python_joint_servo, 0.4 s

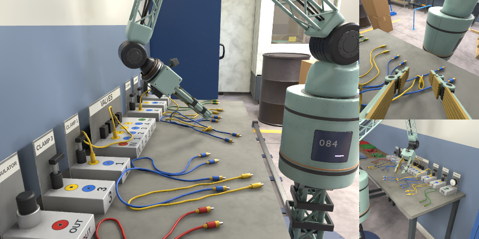R joints 74 48 112 -12 68 -4, 92 -470 936, -39 64 -66, 86 51 -2, 64. Torso joints 155. Camera 1160 -372 1249, -94 -16 -31, -17 99 -1
arm.servo_j([1.297, 0.835, 1.960, -0.218, 1.188, -0.077])
arm.gripper.move(0.064)
torso.move(0.155)

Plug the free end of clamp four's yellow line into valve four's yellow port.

arm.servo_j([1.289, 0.910, 1.922, -0.213, 1.259, -0.083])
